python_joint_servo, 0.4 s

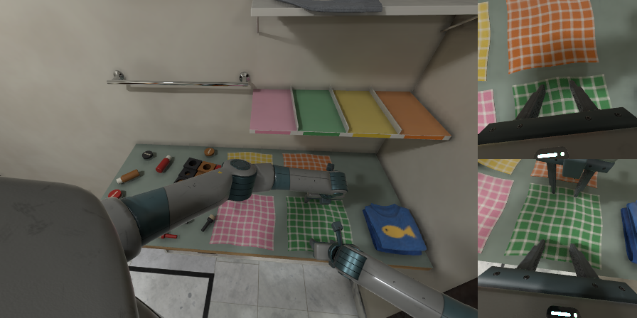R joints 66 37 -104 109 27 -52 66, 613 -95 18, 50 29 -82, 50 -87 0, 64. L joints 68 -3 -90 46 50 -73 87, 782 0 17, 33 19 -93, 50 -87 0, 64. Torso joints 755. Base. Camera 149 -66 834, 57 42 -71, 58 -82 -3
right.servo_j([1.149, 0.642, -1.809, 1.904, 0.476, -0.909, 1.152])
right.gripper.move(0.064)
left.servo_j([1.186, -0.053, -1.567, 0.797, 0.872, -1.277, 1.522])
left.gripper.move(0.064)
torso.move(0.755)
base.move(0.000, 0.000, 0.000)

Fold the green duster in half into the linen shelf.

right.servo_j([1.146, 0.640, -1.809, 1.895, 0.476, -0.900, 1.150])
right.gripper.move(0.056)
left.servo_j([1.181, -0.058, -1.570, 0.787, 0.869, -1.272, 1.520])
left.gripper.move(0.056)
